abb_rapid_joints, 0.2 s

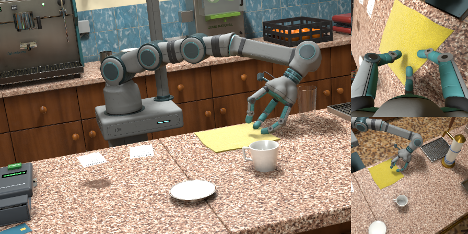R joints -49 74 -3 32 -30 110 -44, 581 361 29, 2 -69 -72, -2 72 -69, 49, tips 0 -34 179, 30 16 178, -30 16 178. Camera 2133 -263 561, -94 21 -28, 25 96 -10
MoveAbsJ [-49.4,73.6,-2.9,32.3,-29.5,109.7,-44.0], vmax, fine, tool0;
g_MoveTo 48.9;
Set_thumb [0.0,-34.3,178.8];
Set_index [30.4,15.8,178.2];
Set_middle [-30.1,16.1,178.5];

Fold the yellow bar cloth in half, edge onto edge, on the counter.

MoveAbsJ [-49.4,74.5,-3.3,31.6,-29.6,110.0,-44.1], vmax, fine, tool0;
g_MoveTo 42.6;
Set_thumb [0.0,-29.3,178.8];
Set_index [26.4,15.8,178.2];
Set_middle [-26.1,15.1,178.5];
